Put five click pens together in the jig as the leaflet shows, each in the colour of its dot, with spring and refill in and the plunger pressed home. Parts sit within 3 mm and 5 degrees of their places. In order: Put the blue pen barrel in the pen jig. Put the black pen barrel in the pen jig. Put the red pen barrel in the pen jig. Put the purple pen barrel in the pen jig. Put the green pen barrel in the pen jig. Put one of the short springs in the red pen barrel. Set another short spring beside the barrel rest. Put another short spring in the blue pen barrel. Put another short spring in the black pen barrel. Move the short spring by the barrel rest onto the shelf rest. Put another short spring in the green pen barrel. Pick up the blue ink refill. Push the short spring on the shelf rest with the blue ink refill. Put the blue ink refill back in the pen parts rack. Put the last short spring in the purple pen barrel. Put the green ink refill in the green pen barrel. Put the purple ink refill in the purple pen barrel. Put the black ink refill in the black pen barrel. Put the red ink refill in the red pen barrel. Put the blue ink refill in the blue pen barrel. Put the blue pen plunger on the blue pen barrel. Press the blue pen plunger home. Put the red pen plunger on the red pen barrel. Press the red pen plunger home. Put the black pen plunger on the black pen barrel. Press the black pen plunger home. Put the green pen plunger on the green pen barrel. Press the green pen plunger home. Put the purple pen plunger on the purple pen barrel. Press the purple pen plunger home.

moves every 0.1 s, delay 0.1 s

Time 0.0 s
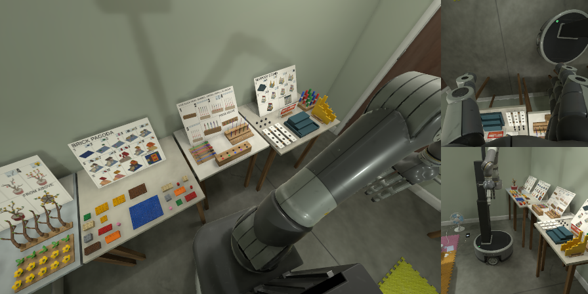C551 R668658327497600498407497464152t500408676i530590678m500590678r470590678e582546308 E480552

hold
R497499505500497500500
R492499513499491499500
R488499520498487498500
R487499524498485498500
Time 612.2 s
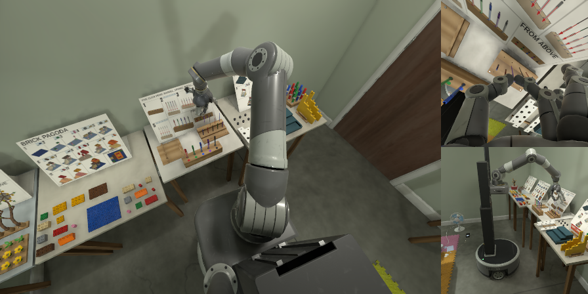C558 R475688433498599514546489588000t500487675i530600674m500509678r470600674e534570361 E480558

R503475487
R504473485500500499500
R504473482
R503475479
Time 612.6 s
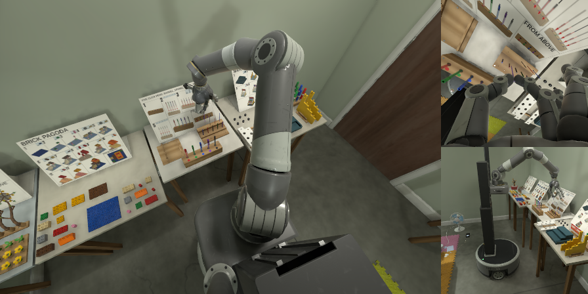C558 R476677427499599514546488588000t500487675i530600674m500509678r470600674e536561355 E480558

R503478478
R504482476499500499500e507482483
R506486473
R506491470
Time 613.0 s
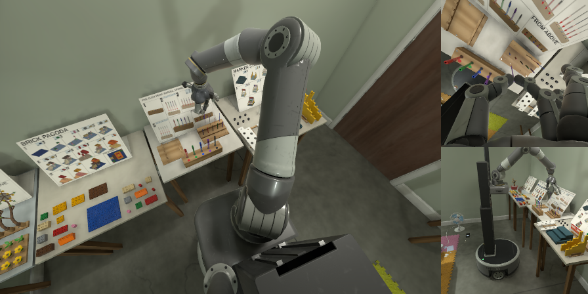C558 R478668417500599514546487588000t500487675i530600674m500509678r470600674e539551347 E480558

R504495469
R503497469499500499500
R504498470
R506499471e504487483
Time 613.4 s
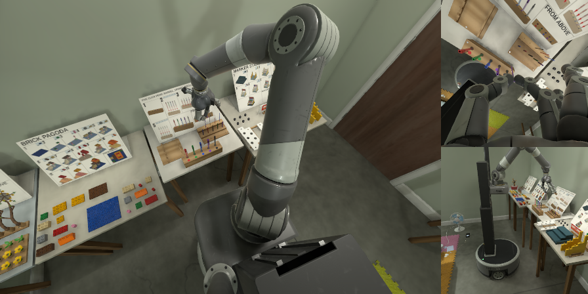C558 R480665403500599514546487588000t500487675i530600674m500509678r470600674e540543338 E480558

R506501473500500500500e505489485
R504504478e503493489
R503506484
R502506488
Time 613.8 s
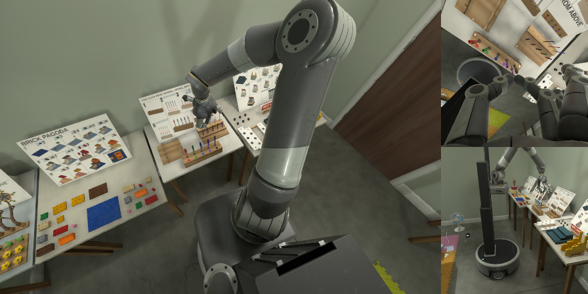C557 R482666392500599515546487588000t500487675i530600674m500509678r470600674e541538331 E480558

R502506490
R501504494
hold
hold
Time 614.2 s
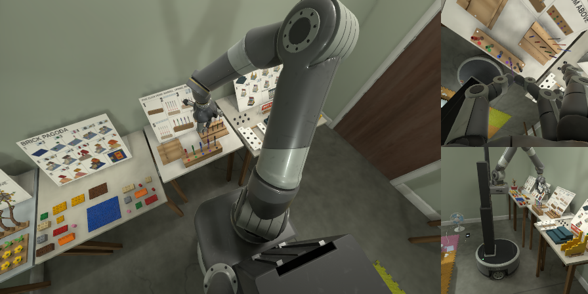C558 R482668389501599514546487588000t500487675i530600674m500509678r470600674e541537330 E480558

hold
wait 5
R500503500e500504501
R500510500e500511501
R500518500e500518501
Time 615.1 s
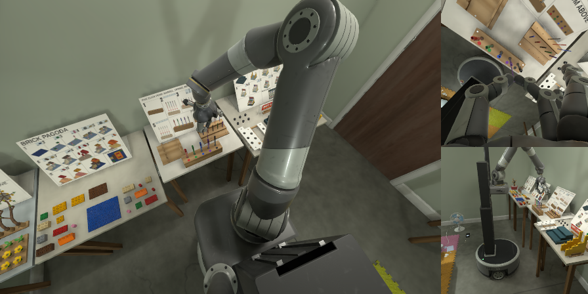C557 R482669389501599514546487588000t500487675i530600674m500509678r470600674e541537330 E480558

R500524500e499522502
R500525500e499522502
R500523500e499521501
R500521500e500520500
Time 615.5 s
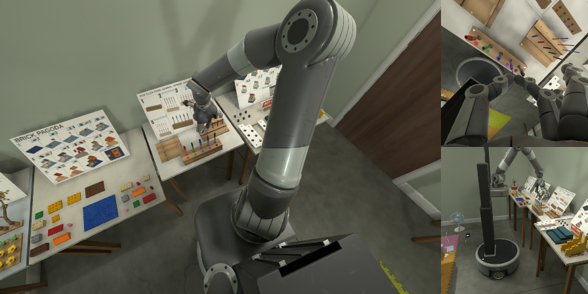C558 R482670389501599514546487588000t500487675i530600674m500509678r470600674e541538331 E480558

R500519500e500520499
R500519500e500520499
R500520500e500520500
R500518500e500519499
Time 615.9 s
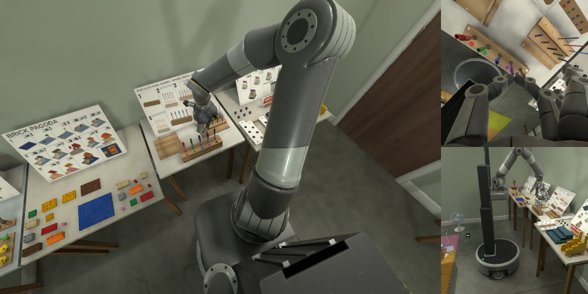C558 R482670389501599514546487588000t500487675i530600674m500509678r470600674e541538331 E480558

R500513500e501517496
Re501510496
hold
hold
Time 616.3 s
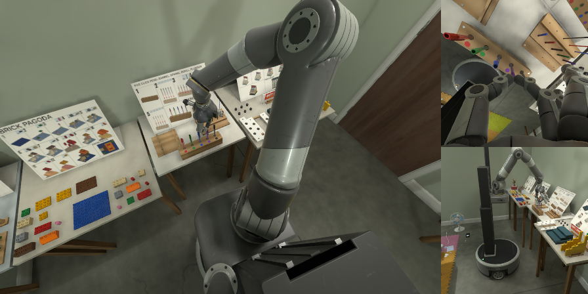C558 R482668389501599514546487588000t500487675i530600674m500509678r470600674e541537330 E480558

hold
hold
hold
hold
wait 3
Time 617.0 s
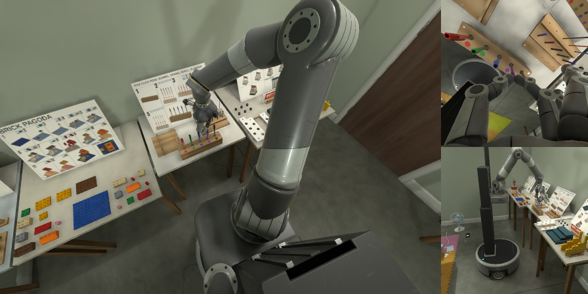C558 R482668389501599514546487588000t500487675i530600674m500509678r470600674e541537330 E480558

Rm500495498
Rt500501499m500498499
Rt500499500m500501500
Rt500498500m500502500
Rt500497500m500503500
Rt500495500m500504500
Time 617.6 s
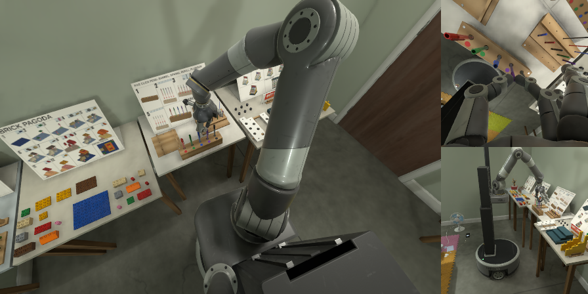C558 R482668389501599514546487588002t500485676i530600674m500511678r470600674e541537330 E480558

Ri500511494m500505500r500511493
Rt500498500i500516490r500516490
Rt500499500i500516489m500503500r500516489
Ri500514490r500514490
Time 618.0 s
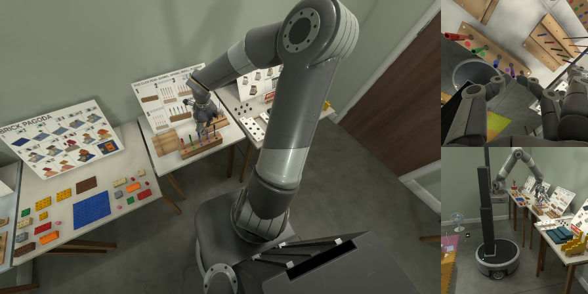C558 R482668389501599514546487588010t500482676i530612667m500515678r470612667e541537330 E480558

Ri500510492r500510492
hold
Ri500503497
Rr500502498
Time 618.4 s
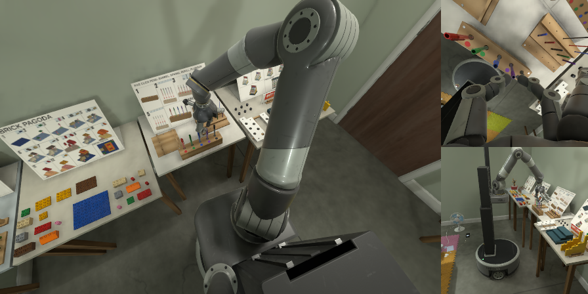C558 R482668389501599514546487588011t500481676i530623658m500516678r470623659e541537330 E480558

Ri500501499
Rr500503497
hold
hold
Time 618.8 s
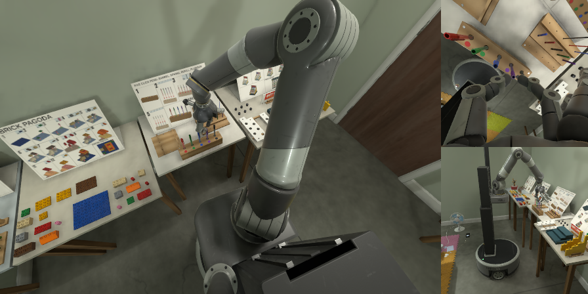C558 R482668389501599514546487588011t500481676i530624657m500516678r470622659e541537330 E480558

hold
hold
hold
Rr500504496
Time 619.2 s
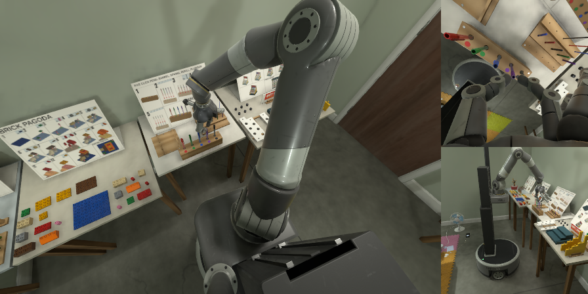C558 R482668389501599514546487588011t500481676i530624657m500516678r470622659e541537330 E480558

hold
hold
R500495502
R499488506
R499486516
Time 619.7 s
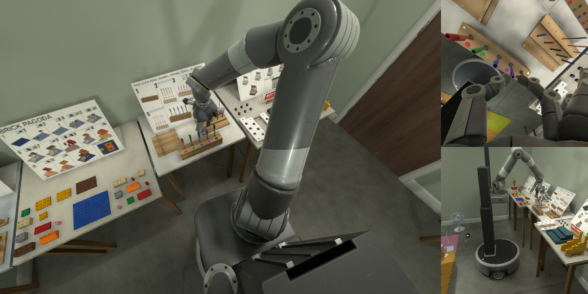C558 R482667390501599514546487588011t500481676i530624657m500516678r470622659e541537330 E480558

R500489526
R500493533499500501500
R500496535
R501499536e503517521
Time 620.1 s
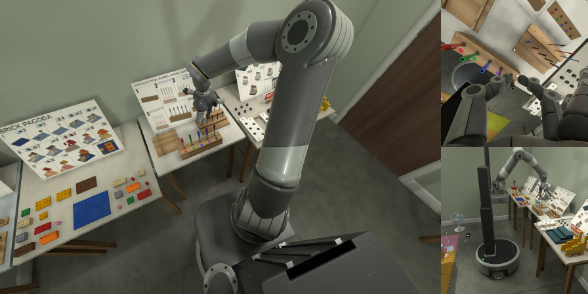C558 R482662401500599513546488588011t500481676i530624657m500516678r470622659e542539333 E480558

R502501535
R502504534501500501500
R501506533
R501508534
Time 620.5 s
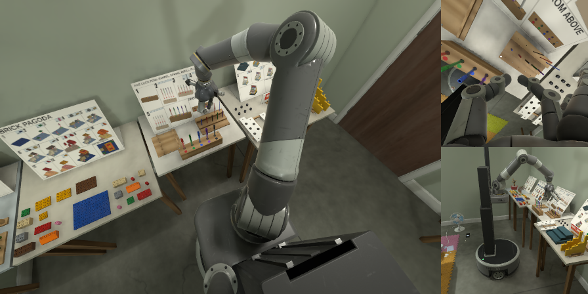C558 R483663417499599513546489588012t500481676i530624657m500516678r470622659e542547342 E480558

R501510534
R501511531500500501500e498523520
R501512528e499522518
R501514523e497519515
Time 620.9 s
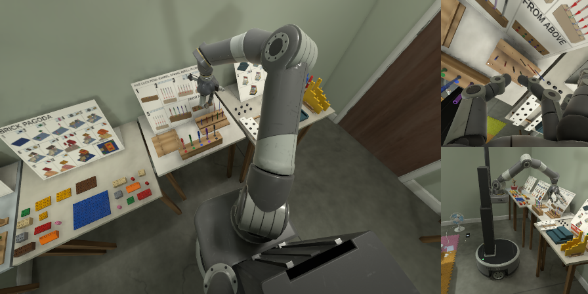C558 R483668431498599512546490588012t500481676i530624657m500516678r470622659e541556351 E480558

R500515516
R498514510
R499511506
R500507503
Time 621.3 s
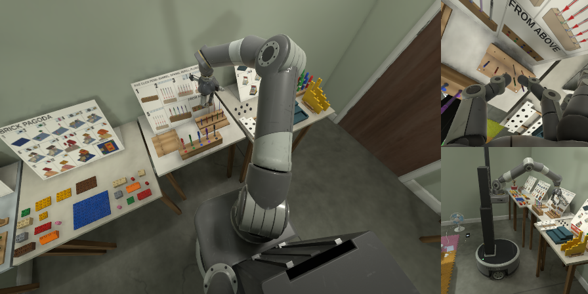C558 R483674437498599513546490588012t500481676i530624657m500516678r470622659e539564357 E480558

hold
R500500500
hold
hold
hold
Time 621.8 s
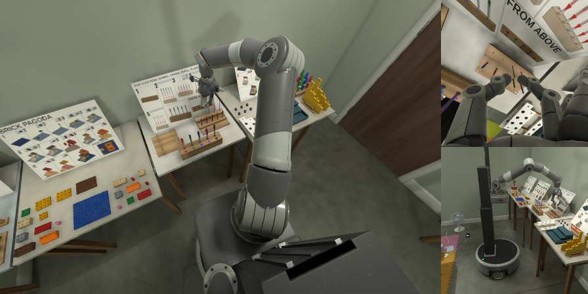C558 R483675438498599513546489588012t500481676i530624657m500516678r470622659e539565358 E480558

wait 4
R500503500
R500508500e501509500
R500512500e501514500
R500510500e500511499
Re500503499
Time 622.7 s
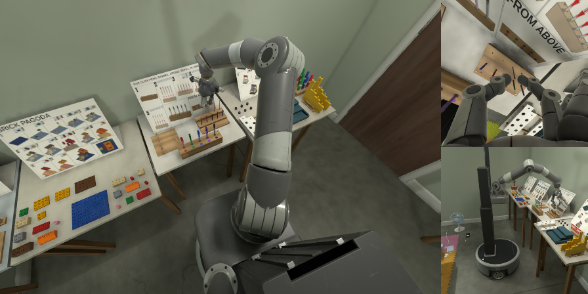C558 R483676438498599513546489588012t500481676i530624657m500516678r470622659e539565358 E480558

hold
hold
hold
hold
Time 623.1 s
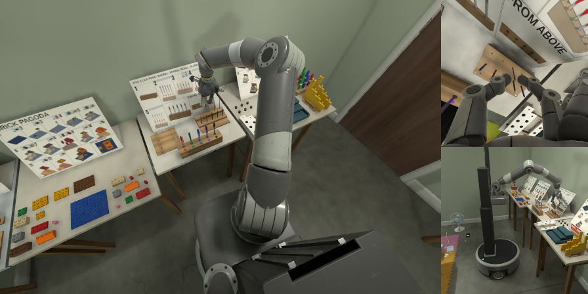C558 R483675438498599513546489588012t500481676i530624657m500516678r470622659e539565358 E480558

Rt500504500m500495500r500502498
hold
Rt500504500m500495500
Rt500504500m500494500r500503497
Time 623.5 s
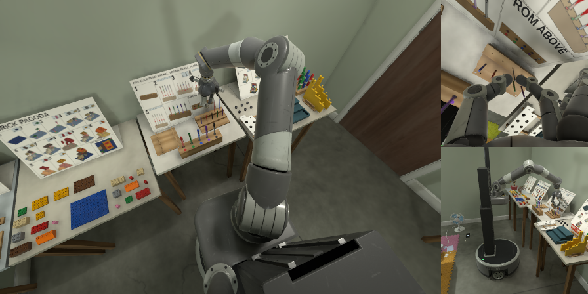C558 R483676438498599513546489588005t500484676i530624657m500513678r470621660e539565358 E480558

Rt500504500m500495500
Rt500504501
Rt500501499m500497498
Rt500503498i500495504m500492496r500501499
Ri500493506m500491496r500497502
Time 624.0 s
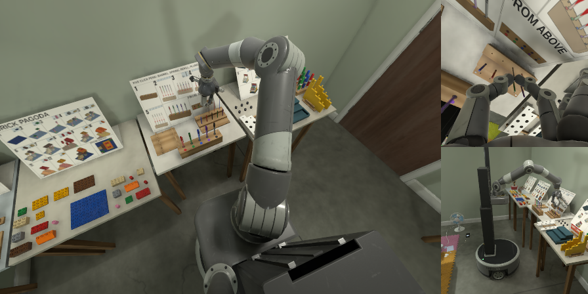C558 R483675438498599513546489588000t500487676i530624657m500510679r470620661e539565358 E480558

Rt500505498i500492506r500495504
Ri500492506r500495504
Ri500492506r500498502
Ri500492505r500499501
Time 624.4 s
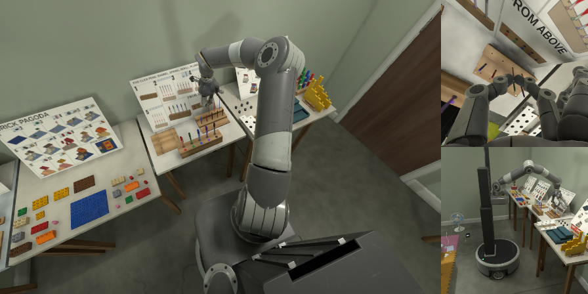C558 R483676438498599513546489588000t500487675i530615664m500508678r470612667e539565358 E480558

Ri500492505
Ri500492505
hold
Ri500494504
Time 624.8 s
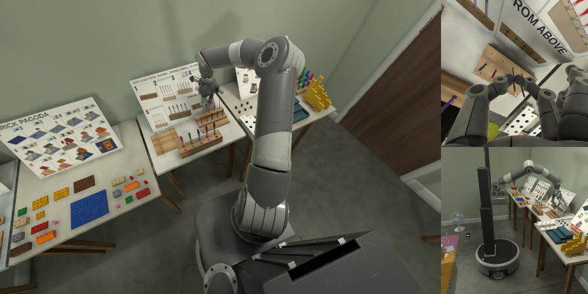C558 R483676438498599513546489588000t500487675i530606670m500508678r470611668e539565358 E480558

hold
hold
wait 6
R500499500
R500494500e500495500
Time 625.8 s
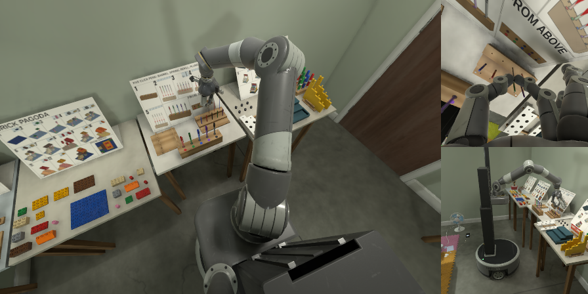C558 R483676438498599513546489588000t500487675i530601674m500508678r470611669e539565358 E480558

R500487500e500487500
R500480500e500480500
R500476500e500477499
R500475500e500477499
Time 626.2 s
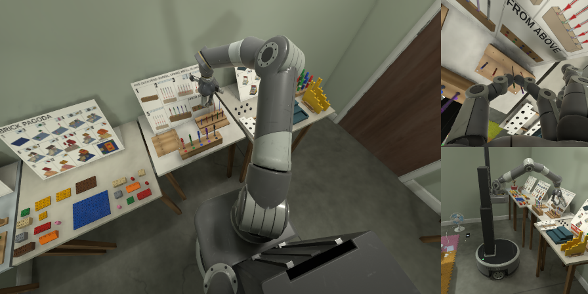C558 R483675438498599513546489588000t500487675i530601674m500508678r470611669e539565357 E480558

R500476500e500478499
R500479500e500479500
R500479500e500479500
R500479499e500479500
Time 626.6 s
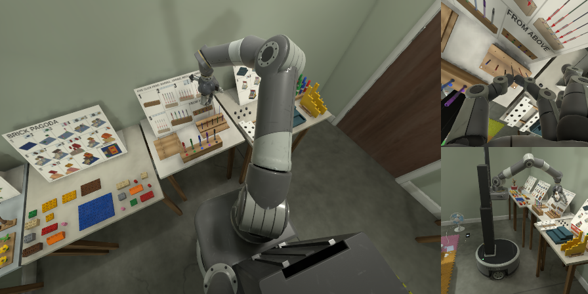C558 R483674438498599513546489588000t500487675i530601674m500508678r470611669e539564357 E480558

R500479499e500479500
R500480500e500479500
R500482500e500480501
R500486500e501483502
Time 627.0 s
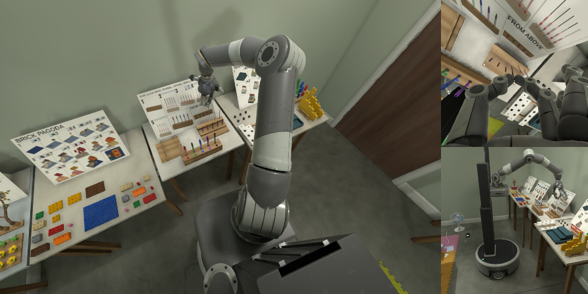C558 R483674438498599513546489588000t500487675i530601674m500508678r470611669e539564357 E480558

R500493500
hold
hold
hold
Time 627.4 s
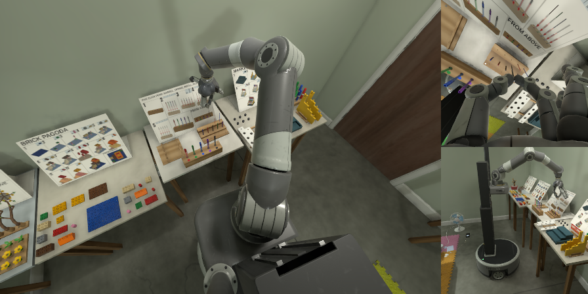C558 R483676438498599513546489588000t500487675i530601674m500508678r470611669e539565358 E480558

hold
R502495494
R503492488
R504489480
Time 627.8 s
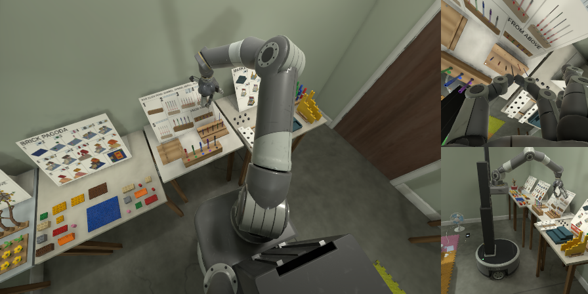C558 R483675437498599513546489588000t500487675i530601674m500508678r470611669e539564357 E480558

R505489475500500499500
R506488474
R507487474500500499500
R506488473
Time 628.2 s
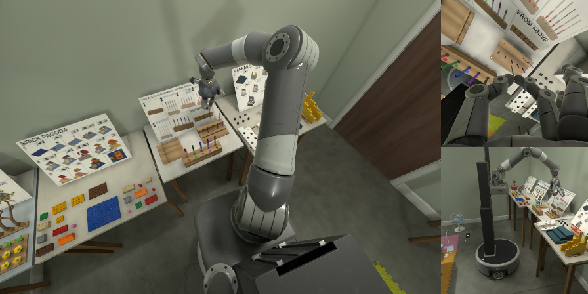C558 R485670427499599514546488588000t500487675i530601674m500508678r470611669e542556350 E480558

R505491472e508483483
R506495472e508485483
R507497472e506485483
R507499470500500499500e504486482
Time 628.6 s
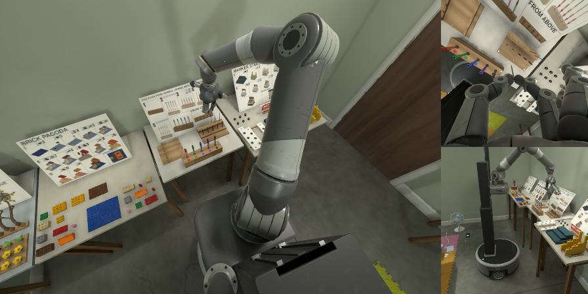C558 R488666415499599514546487588000t500487675i530601674m500508678r470611669e545547342 E480558

R506500470
R506500473
R506500476
R505502480
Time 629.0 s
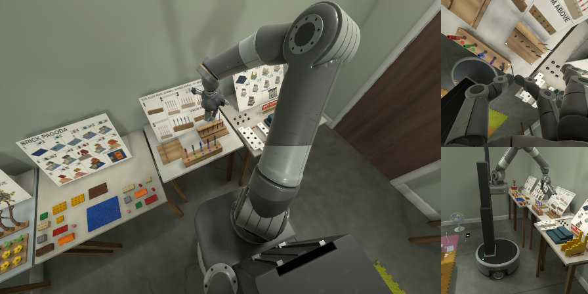C558 R491666403500599515546486588000t500487675i530601674m500508678r470611669e546540333 E480558

R503504484499500500500
R502505488
R501505491t500505498i500499500m500493498
hold
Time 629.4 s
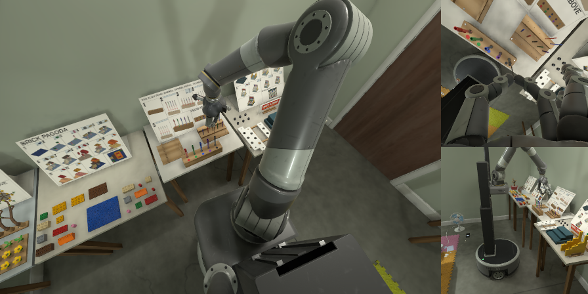C558 R492667395500599514546487588000t500487675i530601674m500508678r470611669e546538329 E480558

hold
R500500500
hold
hold
hold
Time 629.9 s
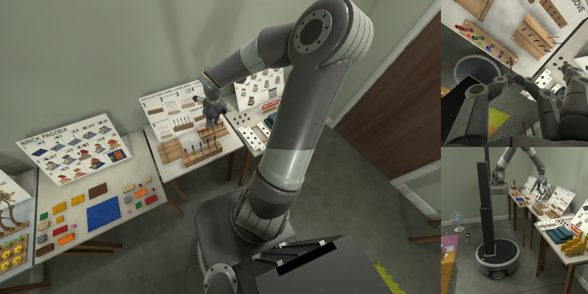C558 R492668394500599514546487588000t500487675i530600674m500509679r470611669e546537329 E480558

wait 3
R500500501501500499500
R500501502502500499500
R499501500503500499500
hold
R500499499501500499500
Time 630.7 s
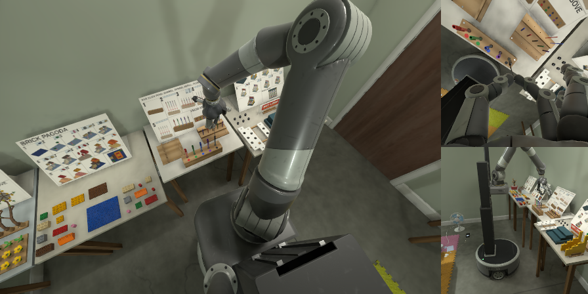C558 R492668394501599517546485588000t500487675i530600674m500509679r470611669e545537328 E480558

hold
hold
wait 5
R500501500
R500504500e503504501
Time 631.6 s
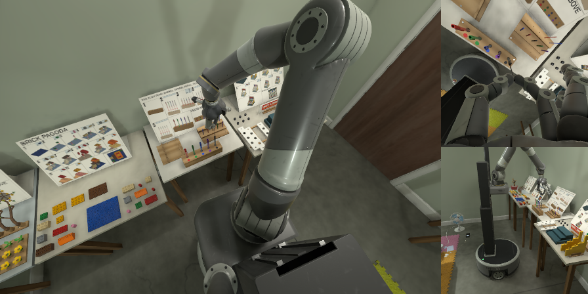C558 R492668394502598517545483588000t500487675i530600674m500509679r470611669e544536328 E480558

R500510500e503511500
R500518500e501518500
R500524500e500522501
R500527500e500523502
